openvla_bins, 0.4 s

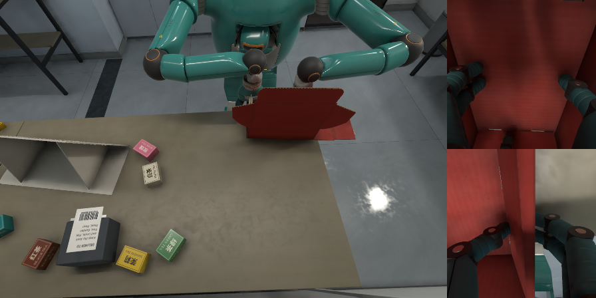R 100 -136 848, 4 51 86, -100 -3 7, 20, tips 0 -21 145, 12 16 146, -12 16 146. L 246 -111 838, -2 51 86, -6 86 -51, 93, tips 0 56 145, 12 -54 146, -12 -54 147. Base. Camera 1491, -4 -51 -86

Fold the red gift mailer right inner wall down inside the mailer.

125 128 128 128 128 128 9 128 131 126 128 127 127 128 127 127 128 128 128 128 128 128 187 128 128 128 128 128 128 128 128 128 128 128 128
